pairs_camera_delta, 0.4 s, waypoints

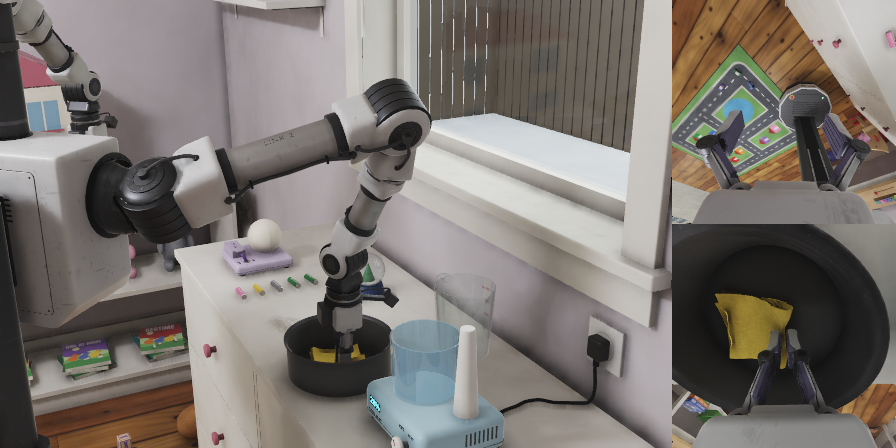R 14 259 1528, 0 91 40, 31 38 -87, 6. L -554 -97 1839, 3 94 33, 93 9 -35, 96. Camera 1640, -3 -94 -33

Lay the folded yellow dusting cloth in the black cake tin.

R: position x=+8 y=+16 z=-19 rotation rx=-1.5 ry=+0.2 rz=-0.8 grip=+29 | L: position x=+0 y=+0 z=+1 rotation rx=+0.0 ry=+0.0 rz=+0.0
